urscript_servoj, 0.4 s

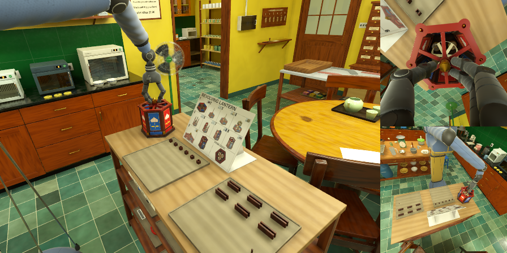R joints 99 0 -125 67 -61 21 25, 899 93 217, 1 -1 -100, -71 71 -1, 31, tips 0 -27 177, 15 26 178, -15 26 178. Torso joints 901. Base. Camera 307 -1088 679, 52 72 -45, 80 -60 -5
servoj([1.7312, -0.0055, -2.1823, 1.1720, -1.0612, 0.3608, 0.4412])
rq_move(203)
set_thumb([0.000, -0.027, 0.177])
set_index([0.015, 0.026, 0.178])
set_middle([-0.015, 0.026, 0.178])
set_torso([0.901])
set_base([0.000, 0.000, 0.0000])

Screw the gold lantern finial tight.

servoj([1.8036, -0.0567, -2.3438, 1.2043, -0.8961, 0.4665, -0.2315])
set_base([0.000, 0.000, 0.0002])
